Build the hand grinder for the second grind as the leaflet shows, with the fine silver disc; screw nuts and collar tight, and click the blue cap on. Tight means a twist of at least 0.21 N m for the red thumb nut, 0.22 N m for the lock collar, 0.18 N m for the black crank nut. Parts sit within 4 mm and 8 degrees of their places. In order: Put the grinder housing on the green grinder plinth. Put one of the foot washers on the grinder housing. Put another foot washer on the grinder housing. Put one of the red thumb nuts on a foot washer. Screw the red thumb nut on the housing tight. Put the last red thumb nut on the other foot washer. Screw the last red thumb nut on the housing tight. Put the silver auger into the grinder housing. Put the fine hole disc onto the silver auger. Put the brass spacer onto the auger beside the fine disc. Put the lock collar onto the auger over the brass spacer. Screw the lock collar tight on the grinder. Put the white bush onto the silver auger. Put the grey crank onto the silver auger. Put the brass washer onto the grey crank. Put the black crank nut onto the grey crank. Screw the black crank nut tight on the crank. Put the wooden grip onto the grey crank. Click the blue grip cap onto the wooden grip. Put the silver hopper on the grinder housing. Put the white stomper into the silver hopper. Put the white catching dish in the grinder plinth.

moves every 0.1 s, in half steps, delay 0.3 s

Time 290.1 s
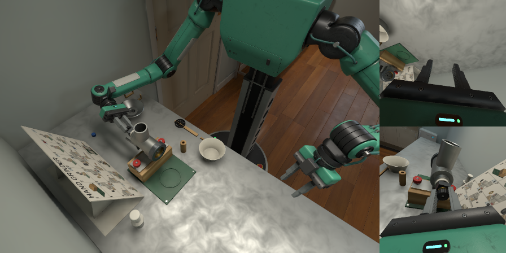C551 R442677385568522430445452432026e472671488 L579654315458589483533497406046e688631349

R498498500567526428500e491492509
R500498500568528426500
R500498500567528428500
R502498502569526428500
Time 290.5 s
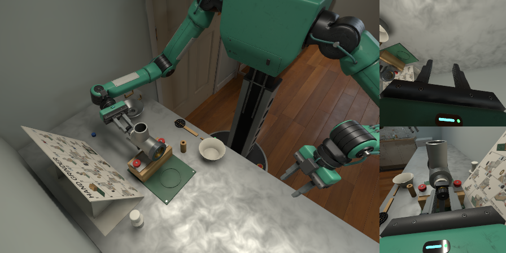C551 R442677385568523431428507431027e470670489 L579654315458589483533497406046e688631349

R502498502570524426500
R502498504569524428500
R504498504569524428500
R504496504569524428500
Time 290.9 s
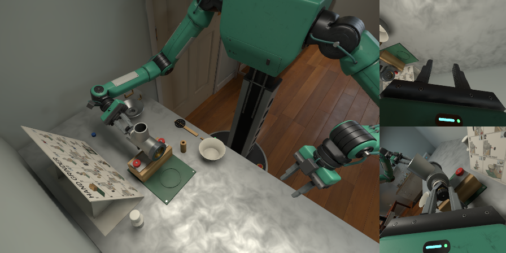C551 R442677384568522430441573466027e468669491 L579654315458589483533497406046e688631349

R506496505570524426500
R506496505570524426500e485490511
R506496503568522426500
R506494503566522426500
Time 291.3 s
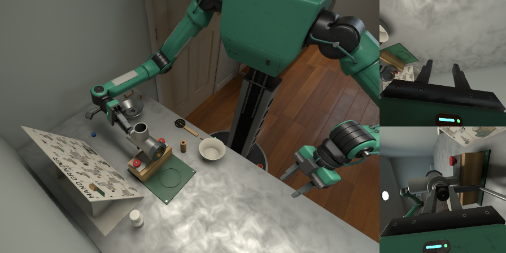C551 R442678384567523430487597520027e467667493 L578654315458589483533497406046e688630349

R504494502568522426500
R504494502567522428500
R502494502567524428500
R502492502568524426500
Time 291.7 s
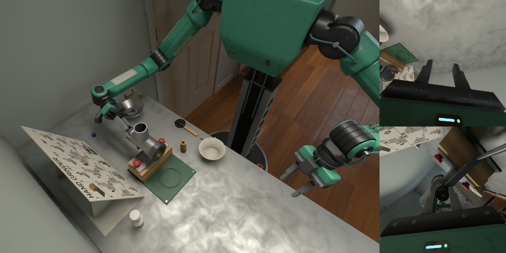C551 R442678385567523430541567562026e464665496 L579654315458589483533497406046e688631349

R500492502568526426500
R500494500568528426500e485486515
R500494500567528428500
R500496502567528428500
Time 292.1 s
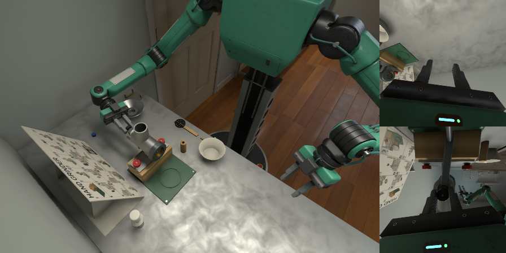C551 R442678385569523431571499571027e461662497 L579654315458589483533497406046e688631349

R498496502569528428500
R498496502569526428500
R500498502569524428500
R500498502554520443500
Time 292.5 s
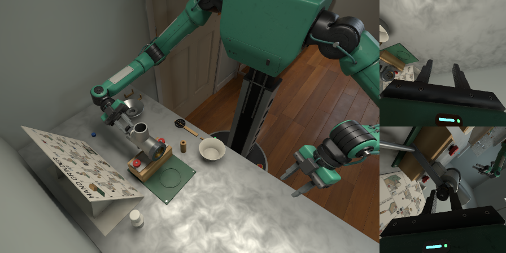C551 R443678385568522430565439545027e458660499 L579654315458589483533497406046e688631349

R500498502527510474500
R502498502507504495500
hold
hold
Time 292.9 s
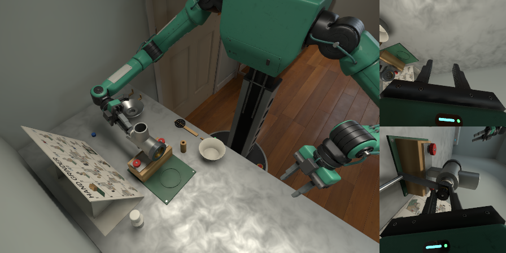C551 R442678384568522430533405502027e455657502 L579654315458589483533497406046e688631349

R502496502500500500517
hold
hold
R500500502
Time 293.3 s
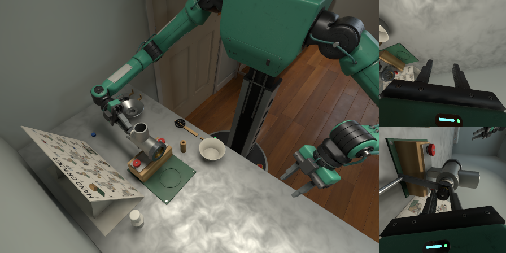C551 R442678385568522430532405501028e455657502 L579654315458589483533497406046e688631349

R500500502495498506500
R502500502473490531500
R502498502446482557500
R502498502433478570500
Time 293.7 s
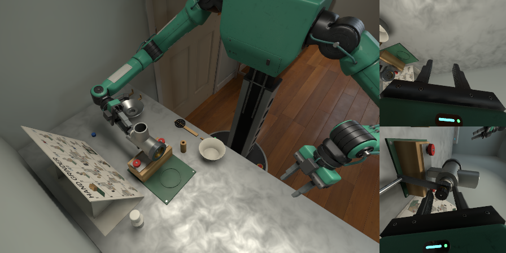C551 R442677385568522430534406503044e455657502 L579654315458589483533497406046e688631349

R502498502431478572500
R502498502430478574500
R502498502430476574500
R500498502433476572500
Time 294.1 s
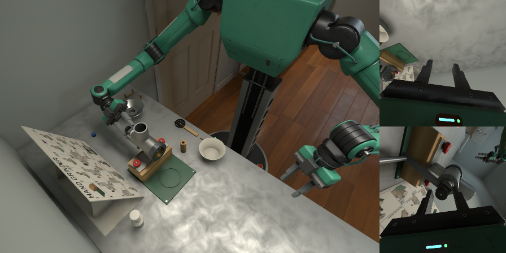C551 R442677385567522430567442546044e458660500 L579654315458589483533497406046e688631349

R502498500433476572500
R502498502430476574500
R502498502430476574500e509508487
R500498502431476572500
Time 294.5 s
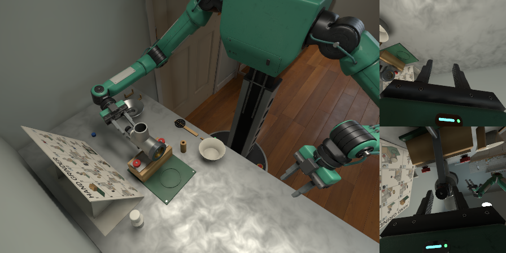C551 R442677385568523430569512571044e462664498 L579654315458589483533497406046e688631349

R500498502431478572500
R502500500431478572500
R502498502430476574500
R502498502433476572500
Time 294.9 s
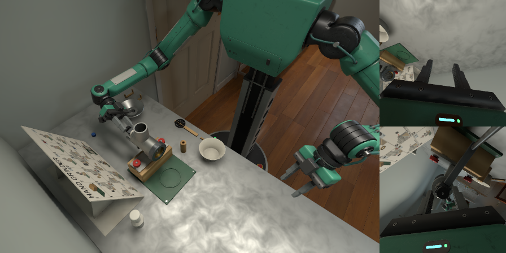C551 R442677385567522430533576556044e465666495 L579654315458589483533497406046e688631349

R500500502433476572500
R500500502431478572500
R500498502430478574500
R502500502430478574500
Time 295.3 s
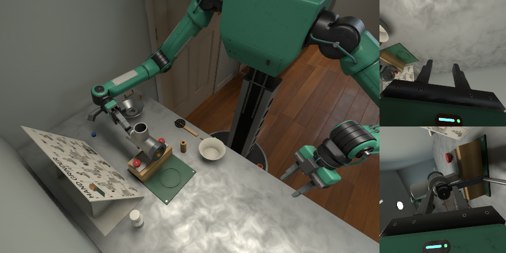C551 R442678385568523430485597517044e467668494 L579654315458589483533497406046e688631349

R502498502432476574500
R502500500433476572500
R500498502430476574500
R500498502430478574500e503502494
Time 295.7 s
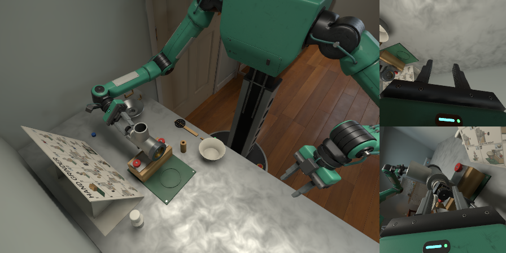C551 R442678385567523430435563458044e469670491 L579654315458589483533497406046e688631349

R502498502431478572500
R502498502431476572500
R500498502437478568500
R500498502460488542500
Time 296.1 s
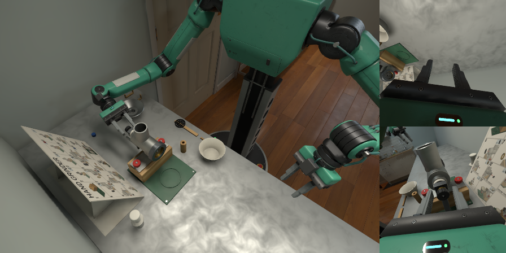C551 R442678384567522430429494430044e471671489 L579654315458589483533497406046e688631349

R502498502485496515500
hold
R500498502500500500460
R500498502500500500460
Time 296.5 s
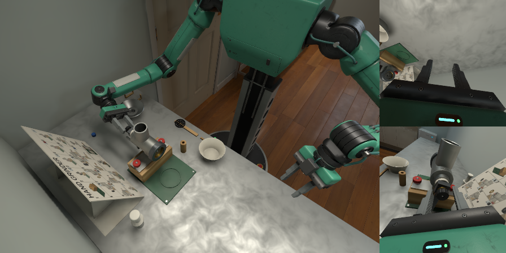C551 R442678384567522429445452432044e472671488 L579654315458589483533497406046e688631349

R500498502500500500468
hold
R500498502504502496500
R500498502529510471500
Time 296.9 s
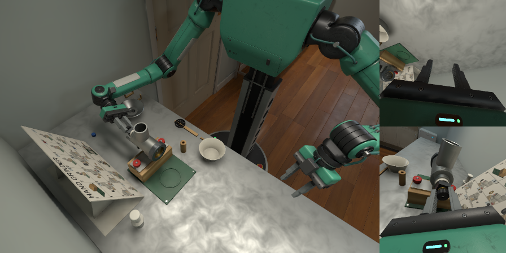C551 R442678384567522430445451432026e472671488 L579654315458589483533497406046e688631349

R500500502556518443500
R498498502567524430500
R498498502570528426500
R500498502568528426500
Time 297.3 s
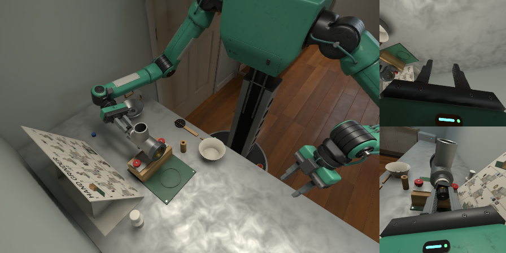C551 R442678385569523431434479428026e470670488 L579654315458589483533497406046e688631349

R502500500567528428500
R502498502569526428500
R502498502571524429500e487490513
R502498502569524428500
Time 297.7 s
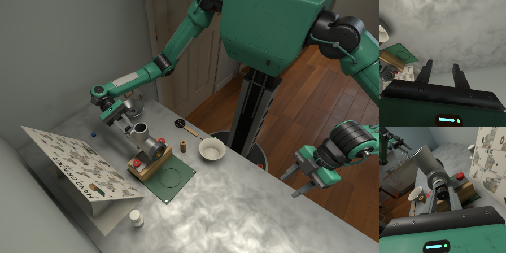C551 R442678385568522430431551449027e470670490 L579654315458589483533497406046e688631349

R502498502569524428500
R502498502569524428500
R502496502570524426500
R502496502568524426500
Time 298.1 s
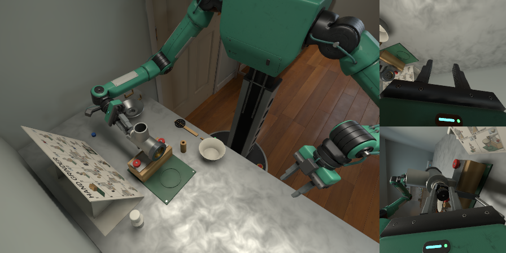C551 R442678384568523430467594499027e467668493 L579654315458589483533497406046e688631349

R502494502568524426500
R504494502568524426500
R504494502568524426500
R502496502568524426500
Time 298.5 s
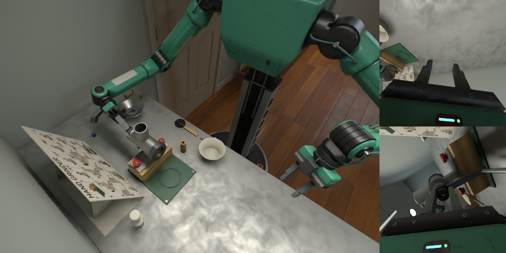C551 R442678384567523430522585549027e465666495 L579654315458589483533497406046e688631349

R500496502567522428500e481484508
R500494502568524426500
R500494502568528426500
R500496500568528426500
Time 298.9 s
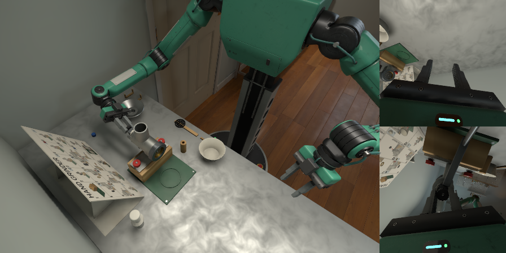C551 R443678385569524431563527572026e462664497 L579654315458589483533497406046e688631349

R498496500569528428500
R498498500569528428500
R498498502569526428500
R498498502569526428500
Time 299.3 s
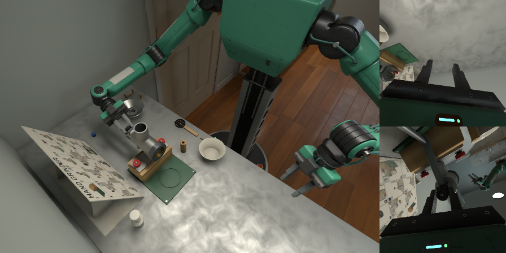C551 R443678384569522431570454555027e459661499 L579654315458589483533497406046e688631349

R500496502565524434500
R502496502540516458500
R502496502515506485500
hold
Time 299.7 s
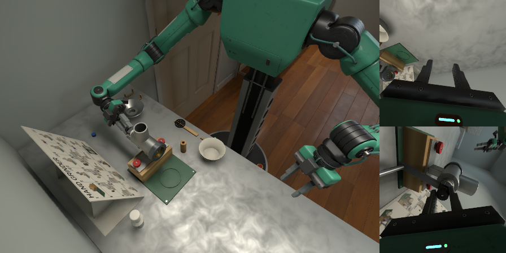C551 R442678384568522430539408508027e456658501 L579654315458589483533497406046e688631349

R500498502
L497500506
L478504520504504504500
L452508536505512509494
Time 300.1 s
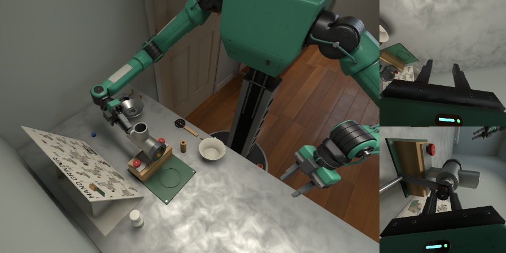C551 R442678384568523430533405501027e456657501 L579654315458589483533497406046e688631349

L424512555495526512500
L407512571483542510488
L400512579469554507500
L398514576457560506483
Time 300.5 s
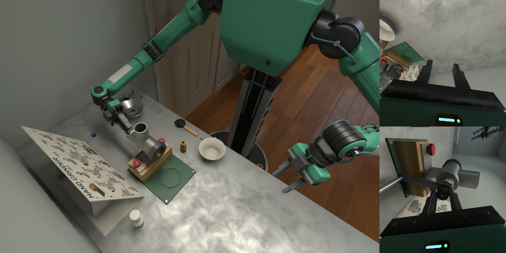C551 R442678384568522430532405501027e456657501 L569656322452587487524499403046e682637348

L398514574451564505500e414552492
L398516576449564505494e410550495
L398520576447564503500e408542493
L398522576443562502495
